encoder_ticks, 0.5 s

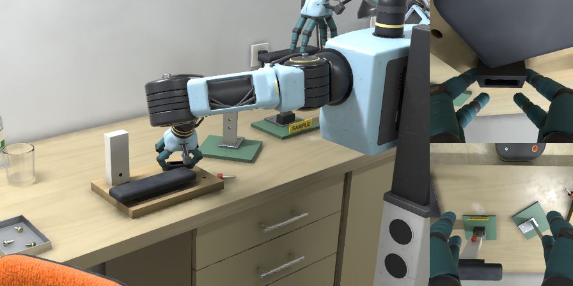R joints 98 45 -67 108 -74 115 158, 407 -167 331, 0 0 -100, 0 100 0, 112, tips 19 -66 131, 19 66 131, -19 66 131, -19 -66 131. L joints 83 69 -107 116 -122 42 125, 506 234 54, 48 -23 -85, 43 90 0, 51, tips 19 33 131, 19 -34 131, -19 -24 130, -19 25 130. Torso joints 655. Base. Camera -780 1202 752, 70 -60 -37, -64 -76 2
3167,2558,1287,3281,1206,3358,3851,112,19,-66,131,19,66,131,-19,66,131,-19,-66,131,2992,2831,835,3364,662,2528,3470,51,19,33,131,19,-34,131,-19,-24,130,-19,25,130,655,0,0,2048

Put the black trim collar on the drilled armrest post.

3167,2558,1287,3281,1207,3358,3850,112,19,-66,131,19,66,131,-19,66,131,-19,-66,131,3041,2821,848,3385,718,2567,3438,36,19,26,130,19,-22,129,-19,-23,130,-19,24,130,655,0,0,2048
